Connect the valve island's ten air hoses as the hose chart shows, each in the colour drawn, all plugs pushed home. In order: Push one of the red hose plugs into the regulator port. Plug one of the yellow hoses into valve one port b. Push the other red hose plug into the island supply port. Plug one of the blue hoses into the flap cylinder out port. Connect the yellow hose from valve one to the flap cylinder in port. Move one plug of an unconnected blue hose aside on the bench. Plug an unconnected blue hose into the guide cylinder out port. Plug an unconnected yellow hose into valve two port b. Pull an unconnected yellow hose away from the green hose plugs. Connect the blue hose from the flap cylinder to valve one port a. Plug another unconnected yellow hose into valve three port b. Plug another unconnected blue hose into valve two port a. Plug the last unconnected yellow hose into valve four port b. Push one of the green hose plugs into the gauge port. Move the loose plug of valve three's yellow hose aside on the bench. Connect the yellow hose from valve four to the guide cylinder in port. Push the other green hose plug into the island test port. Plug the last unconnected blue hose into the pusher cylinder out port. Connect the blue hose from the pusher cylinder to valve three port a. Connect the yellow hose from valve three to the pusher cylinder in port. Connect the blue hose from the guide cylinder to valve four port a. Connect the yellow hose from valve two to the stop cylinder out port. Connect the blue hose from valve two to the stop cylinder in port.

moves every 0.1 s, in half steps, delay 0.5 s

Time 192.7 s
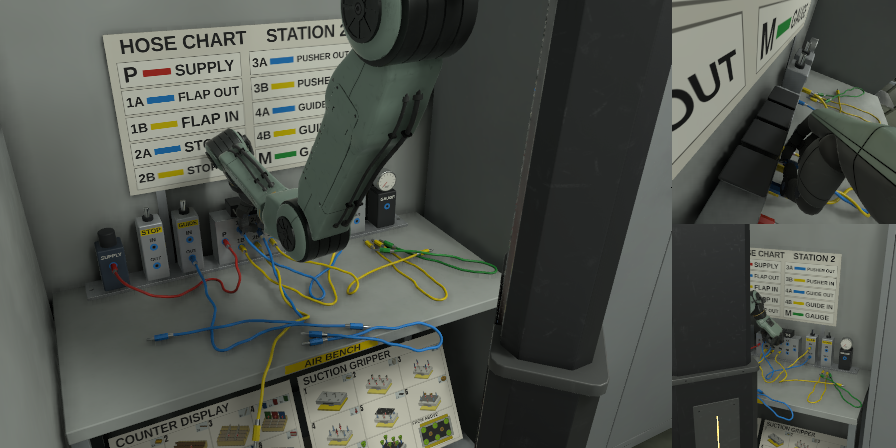C528 R453665552468593517590524536000t513547626i525568630m508554576r486551567e489611455

hold
hold
hold
hold
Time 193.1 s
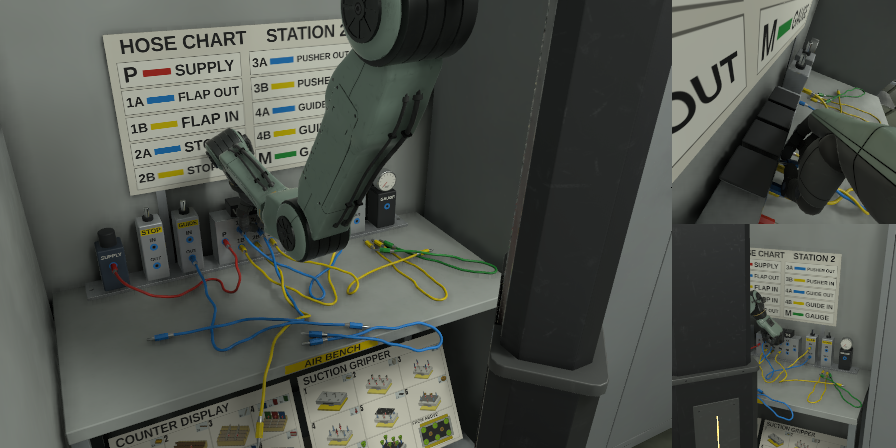C528 R453665552468593516590524537000t513547626i525568630m508554576r486551567e489611455

hold
R485494510
R484492507
R482490508
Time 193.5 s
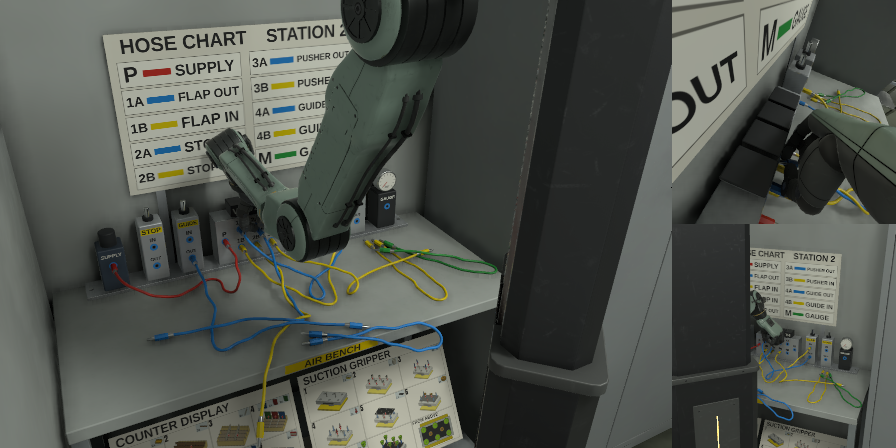C528 R453665552468593516590524537000t513547626i525568630m508554576r486551567e489611455

R481490510
R488496514
R493502517
R498502520
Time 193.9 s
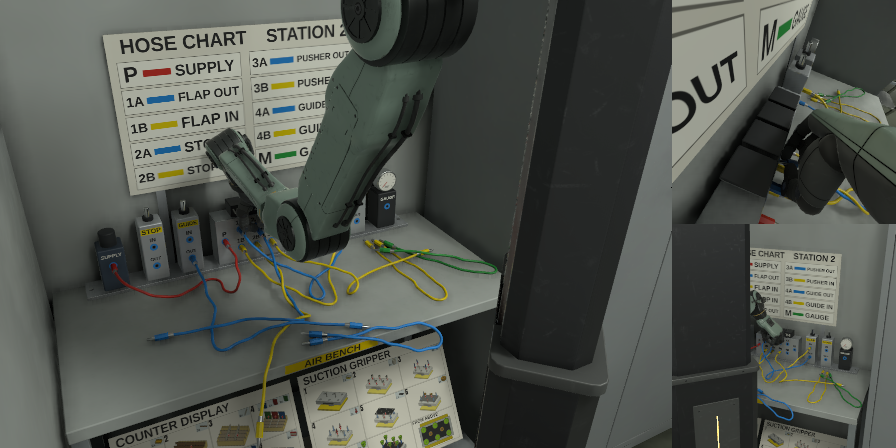C528 R453665552468593516590524537000t513547626i525567630m508554576r486551567e489611455

R502498520
R497496517
R490494513i504478484
R490492513
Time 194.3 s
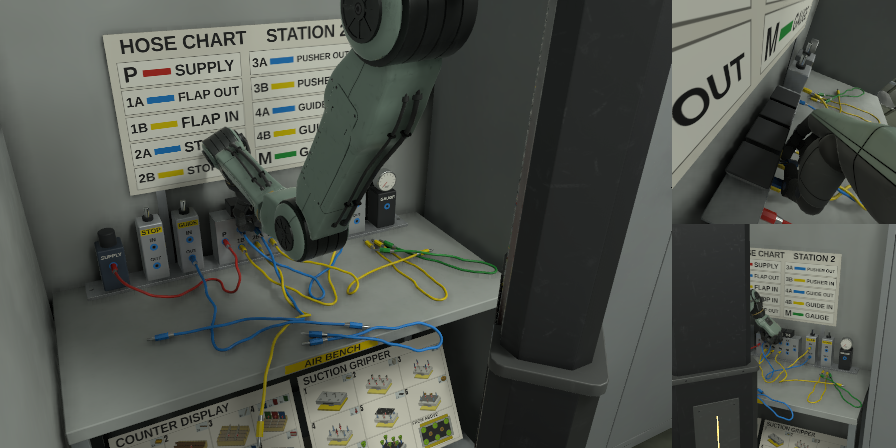C528 R451664552468593517590524537000t512547626i525567630m508554576r486551567e488611455

hold
hold
hold
hold
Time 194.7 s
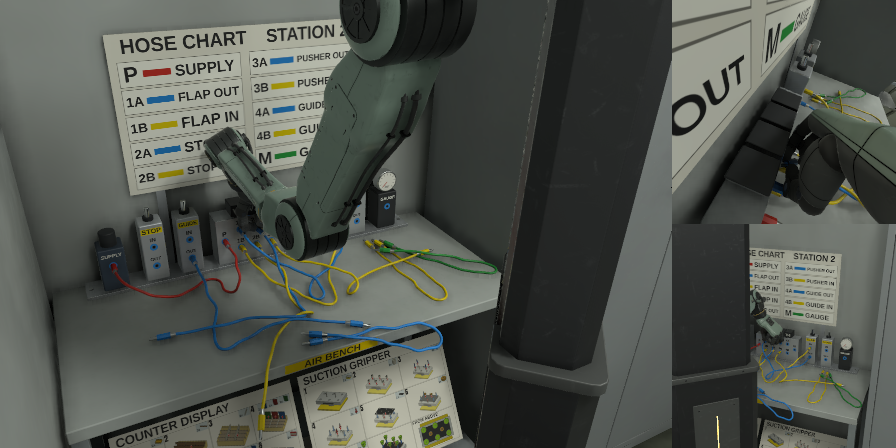C528 R452664553468593516590524537000t510547626i526565630m508554576r486551567e489611455

hold
hold
hold
hold
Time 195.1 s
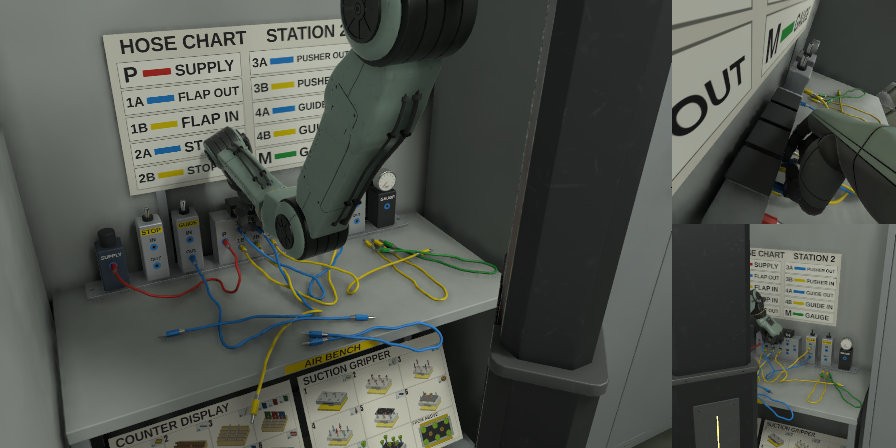C528 R452664553468593516590524537000t510547626i526565630m508554576r486551567e489611455

hold
hold
hold
R497496505
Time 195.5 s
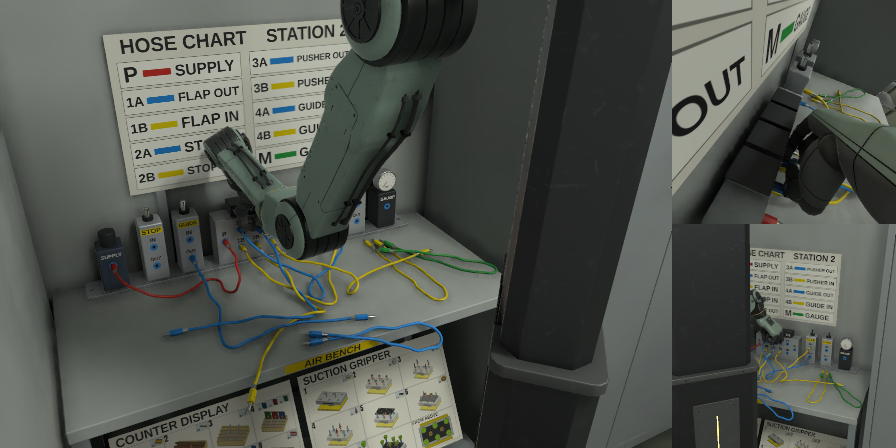C528 R452664553468593516590524537000t510547626i526565630m508554576r486551567e489611455

R501500498500500500500t512517491i503483489
R502502497t504506498i501494497
Rt499500500i500499500
Rt500500499i500500499
Rt500500499i500501499
Rt501500499
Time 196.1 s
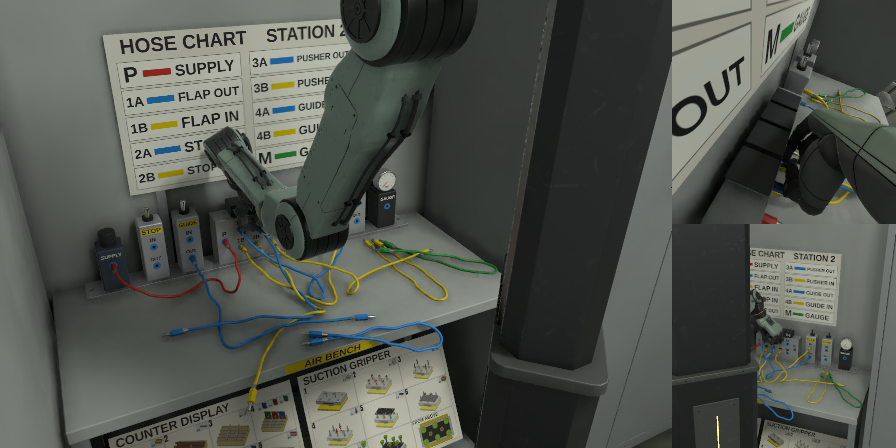C528 R452664553468593517590524537000t510547626i526565630m508554576r486551567e489611455

Rt501498500i500503500
Rt505494501i499506500m500499504r500499504
Rt510493502i498507500m500499507r500499506
Rt512494502i498504500m500500507r501499506
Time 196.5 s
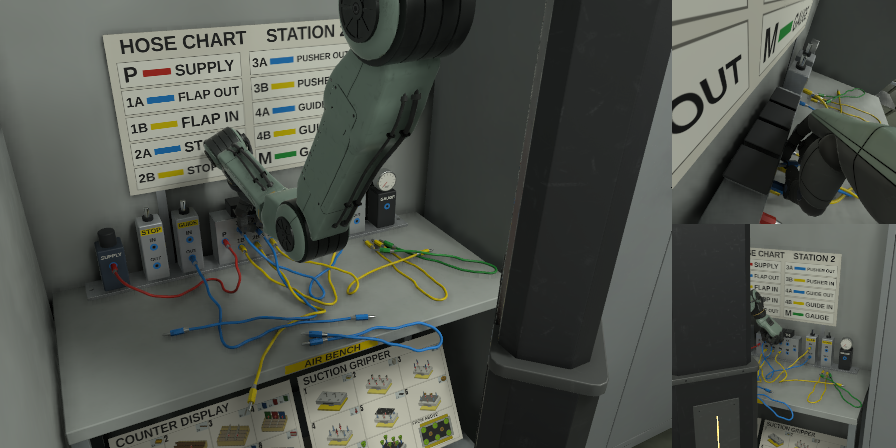C528 R452664552468593517590524537000t509545626i525567630m508554576r486551567e489611454

R501500498t508499502m500500507r501499506
R506500490500500504500t503501501m500500507r500499506
R512502479500500509500m500500503r500499505
R520502470500500512500m500500503r500499503
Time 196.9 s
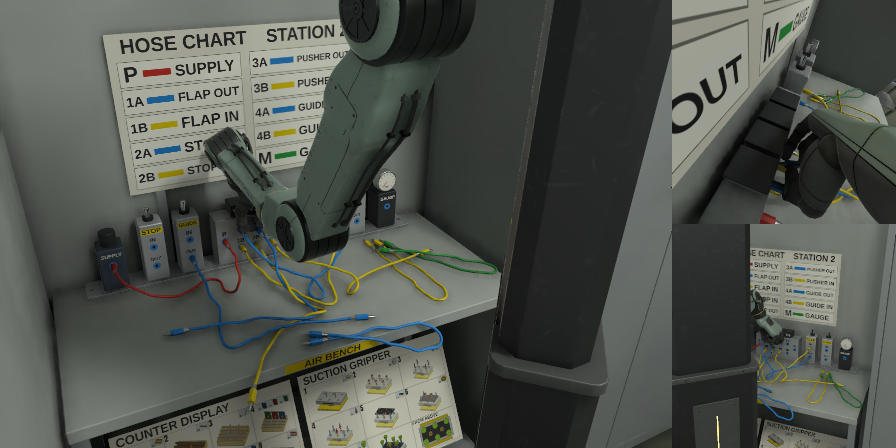C528 R452664552468593516590524537002t512541626i525572630m508553578r486551570e489611454

R522502466499500513500
R516506472499498511500
R509508484499498506500
R504506493
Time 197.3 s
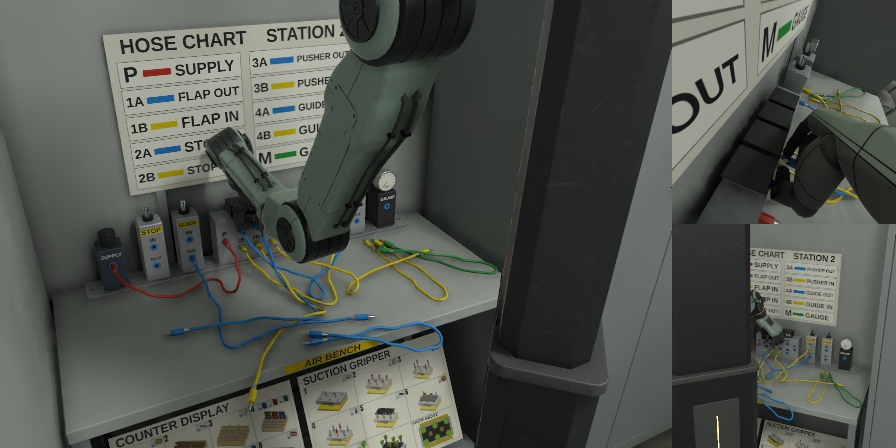C528 R453664551466593516589526537006t522538629i524574630m508552587r486549578e491613452

hold
hold
hold
hold
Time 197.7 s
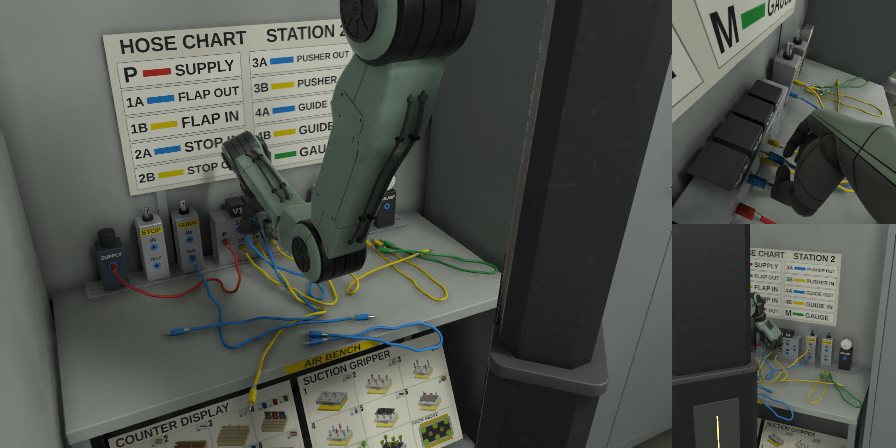C528 R457665545459590516587533537006t522539629i524574630m508552589r487548580e497617446

R498500499500502500500t500503500i500497500
Rt500504500i500496501
Rt500504500i500496500
Rt500503500i500495500
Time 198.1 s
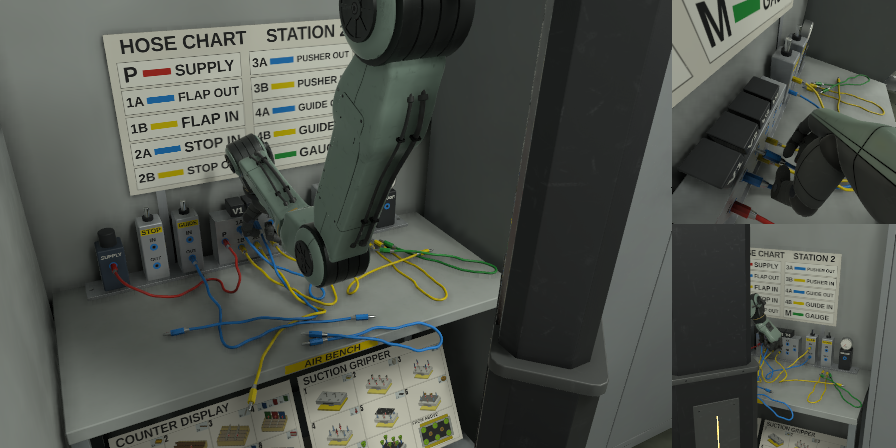C528 R457666544458589515586534537006t522539629i524574630m508552589r487548580e497617445

Rt500503500i500495500
Rt500503500i500495500
Rt501499500i501495500
Rt501505497i501494497m500500499r500500499
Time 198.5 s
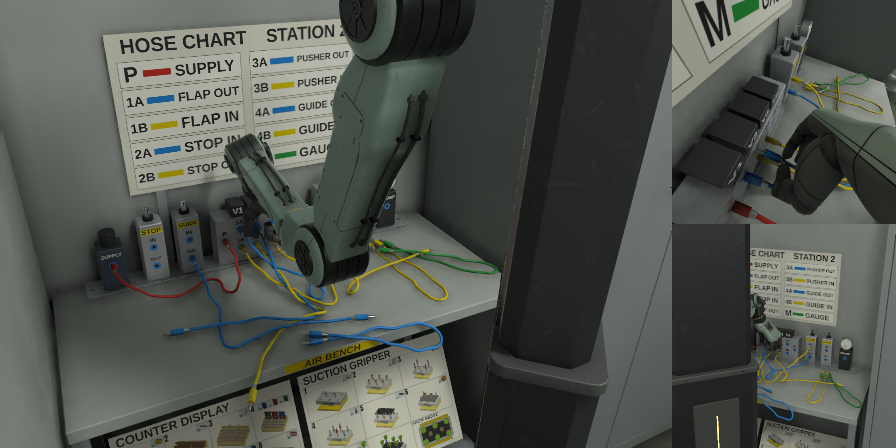C528 R457666544458589516587534536000t522542629i524571631m508552589r487548580e497617445

Rt501512494i502489493m500500496r500500497
Rt502518490i503484489r500500496
R499500502t502518491m500500496r500500496
Rt502518491m500500496r500500497
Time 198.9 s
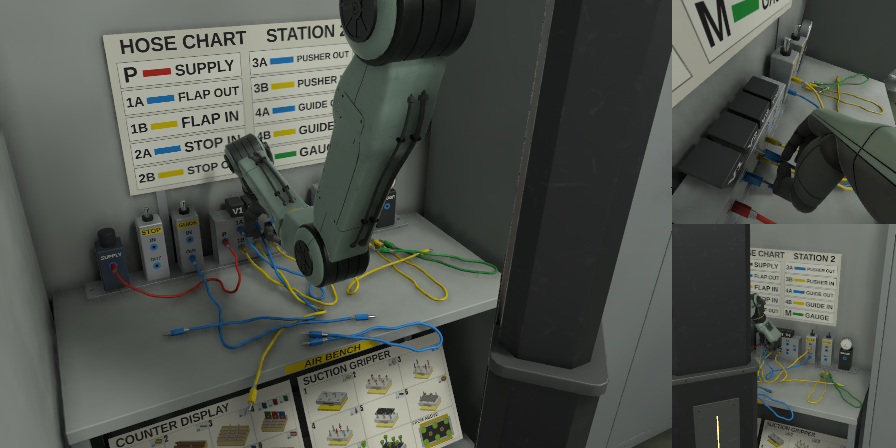C528 R457666544458589516587534536000t522543629i524567632m508552589r487548580e497617445

Rt502518490i503483489m500500496r500500497
Rm500500496r500500497
Rt502519489i503482488m500500496r500501497
R496500507t503519489m500500496r500501497
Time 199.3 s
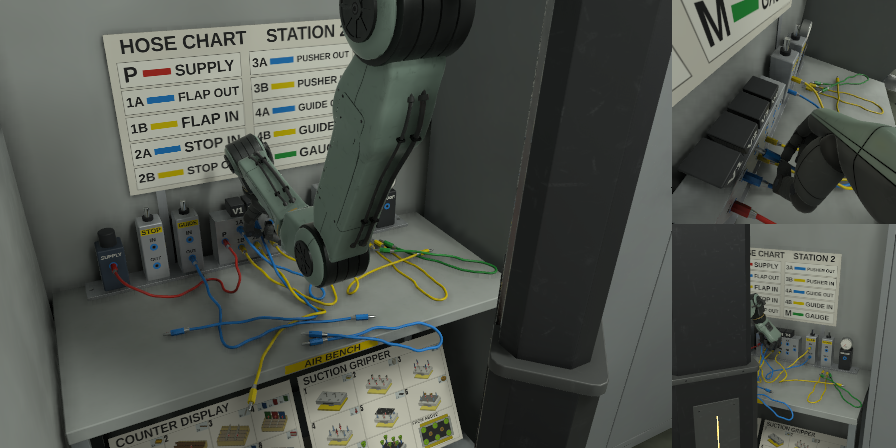C528 R457666544458589516587534536000t523545628i526565631m508552585r487548576e497617445

R491500516r500501497
R487498518t503520488i504480487m500501498
R488496516t504522486i505478485r500501498
R489498515t503520488i504481487m500501498
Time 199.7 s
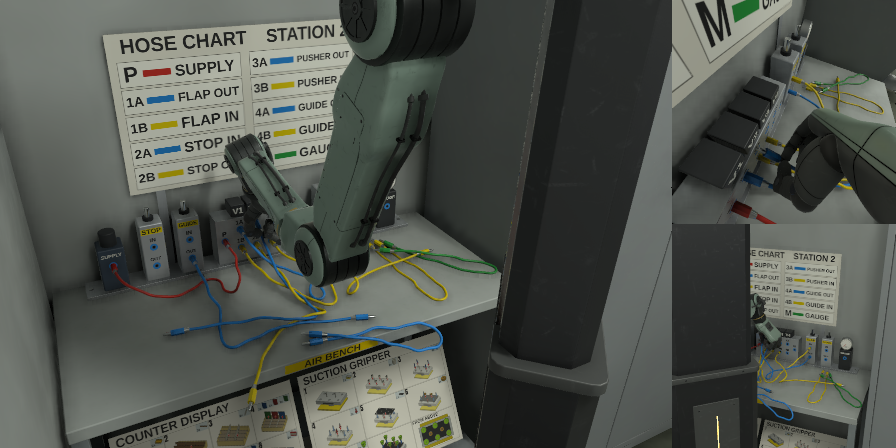C528 R457666544458589516587534536000t522546628i525565630m508553580r487549572e497617445

R489496515t504523486i505478484m500501499r500502499
R489496515t505525484i506475482
R489496515t505526483i506474481
hold
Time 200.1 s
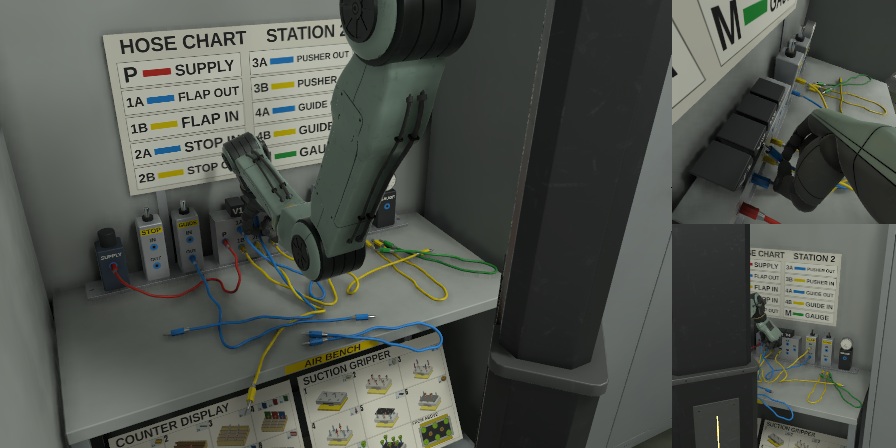C528 R455666547458589516587534536000t522546628i525565631m508553577r487550569e495616448

hold
hold
R497500505
hold
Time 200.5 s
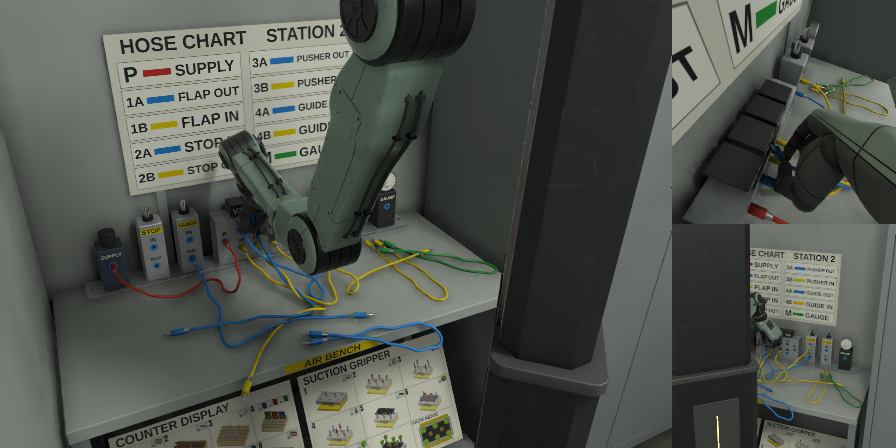C528 R453666549458589516587534536000t522546628i525565631m508554575r487552568e493614450

hold
hold
hold
R494500503
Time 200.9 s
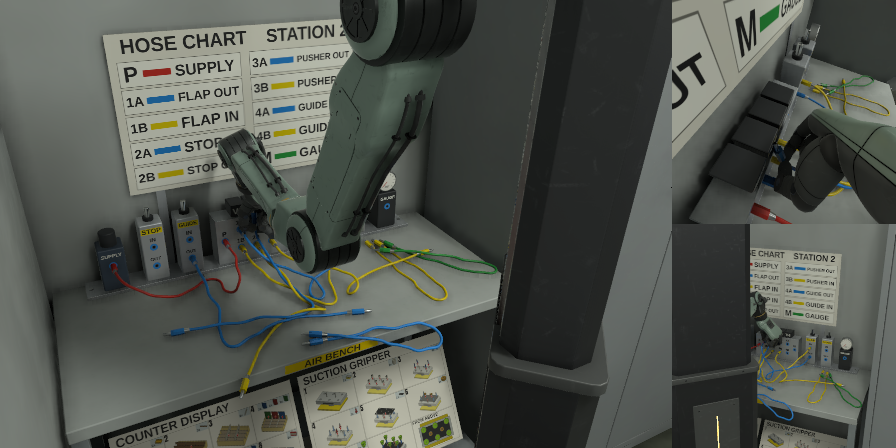C528 R453665549458589516587534536000t522547628i525565631m508554575r487552568e493614451

R492500502
R497498505
R502496508
R507498508
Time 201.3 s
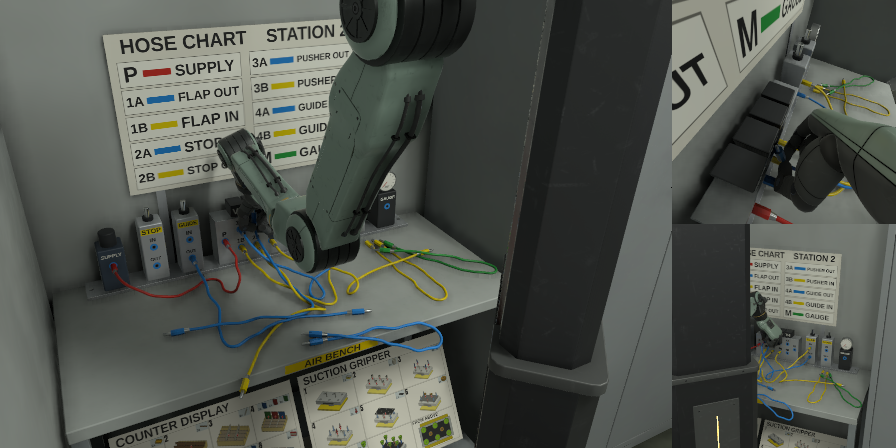C528 R452665550458589516587534536000t522547628i525565631m508554576r487552568e493614451

R507504508i506474480
R500508504
R492508502
R490504501
